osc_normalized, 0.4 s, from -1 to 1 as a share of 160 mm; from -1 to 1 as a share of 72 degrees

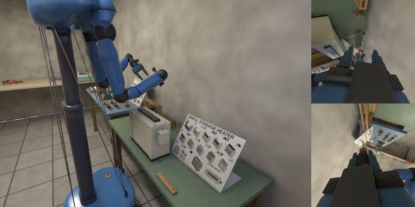R 510 -34 426, 28 83 -47, -86 0 -50, 33. L 488 128 463, 41 -57 -71, 86 -1 51, 58. Base. Camera -173 -1170 708, 49 81 -32, 86 -51 0

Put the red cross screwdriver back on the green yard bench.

[0.000, 0.000, 0.000, 0.000, 0.000, 0.000, 1.00, 0.000, 0.000, 0.000, 0.000, 0.000, 0.000, -0.24, 0.256, -0.001, 0.000]
